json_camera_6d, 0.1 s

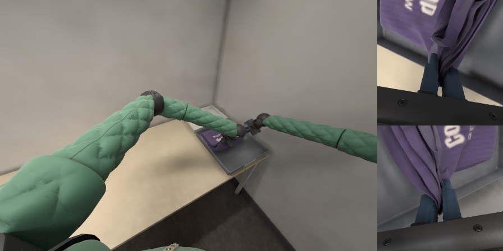R 442 51 993, -20 42 89, -42 -85 30, 8. L 245 119 917, -20 41 89, 42 86 -30, 7. Base. Camera 824, -1 -75 -66
{"right": {"position": [0.442, 0.051, 0.993], "rotation": [-0.882, 0.314, -0.350, -0.425, -0.852, 0.305], "gripper": 0.008}, "left": {"position": [0.245, 0.119, 0.917], "rotation": [0.887, -0.312, 0.340, 0.417, 0.857, -0.303], "gripper": 0.007}, "base": [0.000, 0.000, 0.000]}

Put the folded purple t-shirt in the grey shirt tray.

{"right": {"position": [0.452, 0.079, 0.993], "rotation": [-0.882, 0.314, -0.351, -0.420, -0.861, 0.287], "gripper": 0.006}, "left": {"position": [0.255, 0.148, 0.918], "rotation": [0.887, -0.311, 0.340, 0.413, 0.865, -0.286], "gripper": 0.006}, "base": [0.000, 0.000, 0.000]}
